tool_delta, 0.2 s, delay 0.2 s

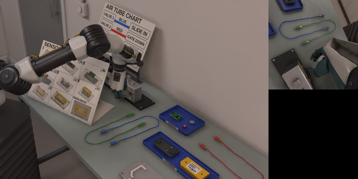R -21 919 1392, 20 86 46, -34 50 -79, 27, tips 15 26 124, 24 67 125, 6 67 125, -10 40 66, -21 39 59. Base. Camera 1858, 2 54 84, 100 -4 0

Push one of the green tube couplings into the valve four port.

R515511499491494467500t500500500i500500501m500500500r500500500l500500500
